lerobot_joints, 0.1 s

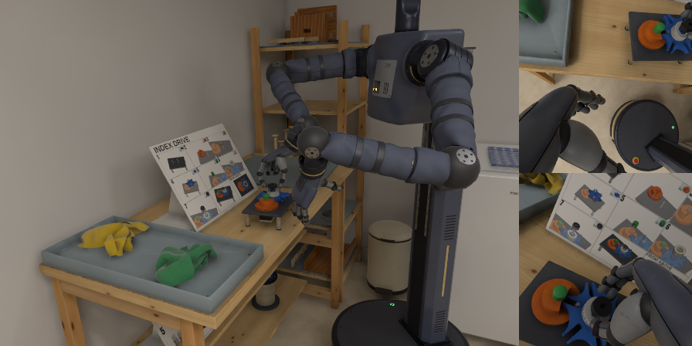R joints 87 13 -121 108 -138 83 -32, 491 -23 959, 13 18 -98, 83 -56 0, 35, tips 14 22 124, 24 72 125, 7 72 125, -10 40 66, -21 39 60. L joints 25 45 -19 96 78 -101 25, 425 265 999, -68 -35 -64, -73 27 63, 96, tips 15 12 123, 21 -106 124, 4 -106 125, -13 -107 122, -28 -104 102. Torso joints 825. Base. Camera 749 1161 1375, -17 -94 -30, -98 19 -5
{"right_j1.pos": 86.8, "right_j2.pos": 12.9, "right_j3.pos": -120.6, "right_j4.pos": 107.6, "right_j5.pos": -138.3, "right_j6.pos": 82.9, "right_j7.pos": -31.9, "right_grip.pos": 37, "right_thumb_x.pos": 14.5, "right_thumb_y.pos": 21.6, "right_thumb_z.pos": 123.9, "right_index_x.pos": 23.5, "right_index_y.pos": 71.6, "right_index_z.pos": 125.4, "right_middle_x.pos": 6.5, "right_middle_y.pos": 71.9, "right_middle_z.pos": 125.2, "right_ring_x.pos": -9.6, "right_ring_y.pos": 40.1, "right_ring_z.pos": 66.3, "right_little_x.pos": -21.0, "right_little_y.pos": 38.7, "right_little_z.pos": 60.0, "left_j1.pos": 25.1, "left_j2.pos": 45.2, "left_j3.pos": -19.5, "left_j4.pos": 95.7, "left_j5.pos": 77.9, "left_j6.pos": -100.7, "left_j7.pos": 25.4, "left_grip.pos": 100, "left_thumb_x.pos": 15.0, "left_thumb_y.pos": 12.0, "left_thumb_z.pos": 123.1, "left_index_x.pos": 21.1, "left_index_y.pos": -105.7, "left_index_z.pos": 124.2, "left_middle_x.pos": 4.0, "left_middle_y.pos": -106.2, "left_middle_z.pos": 125.3, "left_ring_x.pos": -12.6, "left_ring_y.pos": -106.9, "left_ring_z.pos": 121.5, "left_little_x.pos": -28.1, "left_little_y.pos": -104.4, "left_little_z.pos": 102.2, "t1.pos": 825.5, "forward.pos": 0.0, "left.pos": 0.0, "turn_left.pos": 0.0}

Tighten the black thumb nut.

{"right_j1.pos": 90.9, "right_j2.pos": 19.7, "right_j3.pos": -126.1, "right_j4.pos": 111.9, "right_j5.pos": -148.6, "right_j6.pos": 64.4, "right_j7.pos": -46.9, "right_grip.pos": 37, "right_thumb_x.pos": 14.5, "right_thumb_y.pos": 21.7, "right_thumb_z.pos": 123.9, "right_index_x.pos": 23.5, "right_index_y.pos": 71.6, "right_index_z.pos": 125.4, "right_middle_x.pos": 6.5, "right_middle_y.pos": 72.0, "right_middle_z.pos": 125.2, "right_ring_x.pos": -9.6, "right_ring_y.pos": 40.2, "right_ring_z.pos": 66.3, "right_little_x.pos": -20.7, "right_little_y.pos": 38.6, "right_little_z.pos": 60.0, "left_j1.pos": 25.1, "left_j2.pos": 45.2, "left_j3.pos": -19.5, "left_j4.pos": 95.7, "left_j5.pos": 77.9, "left_j6.pos": -100.7, "left_j7.pos": 25.4, "left_grip.pos": 100, "left_thumb_x.pos": 15.0, "left_thumb_y.pos": 12.0, "left_thumb_z.pos": 123.1, "left_index_x.pos": 21.1, "left_index_y.pos": -105.6, "left_index_z.pos": 124.2, "left_middle_x.pos": 4.0, "left_middle_y.pos": -106.2, "left_middle_z.pos": 125.3, "left_ring_x.pos": -12.6, "left_ring_y.pos": -106.9, "left_ring_z.pos": 121.5, "left_little_x.pos": -28.2, "left_little_y.pos": -104.4, "left_little_z.pos": 102.2, "t1.pos": 825.5, "forward.pos": -0.1, "left.pos": 0.0, "turn_left.pos": 0.0}
